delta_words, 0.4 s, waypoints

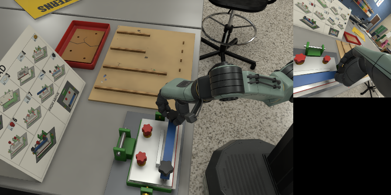R 79 668 482, -1 100 -1, -68 0 74, 31, tips 27 32 148, 31 78 149, 8 86 151, -13 52 68. Base. Camera 1705, 0 77 64, 100 0 0

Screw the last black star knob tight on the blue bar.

R right 4 down 1 away 3 ccw 22 open 24t491487500i499514501m500505499r500498511 B500500500
